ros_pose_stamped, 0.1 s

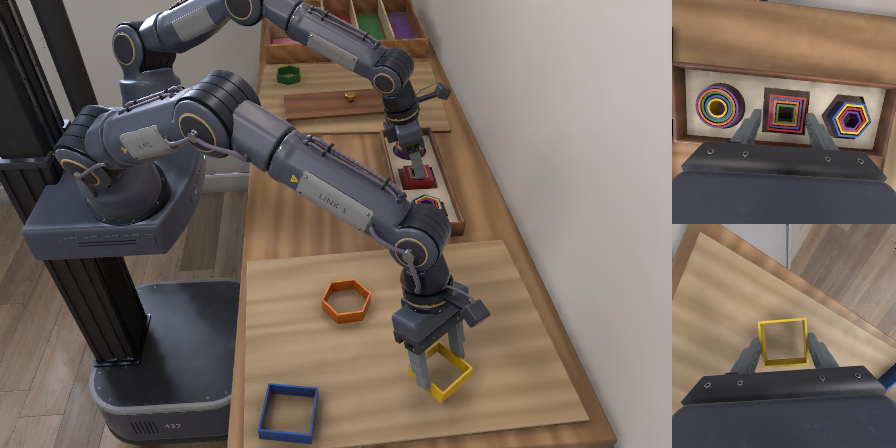R 607 -576 56, 18 -24 -95, -80 -61 0, 65. L 658 -72 59, 29 1 -96, 2 -100 -1, 64. Base. Camera 435 -1019 750, 4 74 -67, 100 -6 -1
right_pose: {position: {x: 0.6073, y: -0.5758, z: 0.0564}, orientation: {x: 0.886, y: -0.438, z: 0.137, w: 0.068}}
right_gripper: {position: 0.0653}
left_pose: {position: {x: 0.6579, y: -0.0717, z: 0.0587}, orientation: {x: -0.989, y: -0.008, z: -0.148, w: 0.004}}
left_gripper: {position: 0.0643}
base: {forward: 0.0000, left: 0.0000, turn_left: 0.000}

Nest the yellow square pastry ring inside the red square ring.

right_pose: {position: {x: 0.6111, y: -0.5428, z: 0.0833}, orientation: {x: 0.898, y: -0.412, z: 0.138, w: 0.064}}
right_gripper: {position: 0.0602}
left_pose: {position: {x: 0.6366, y: -0.0356, z: 0.0850}, orientation: {x: -0.986, y: -0.062, z: -0.152, w: 0.013}}
left_gripper: {position: 0.0803}
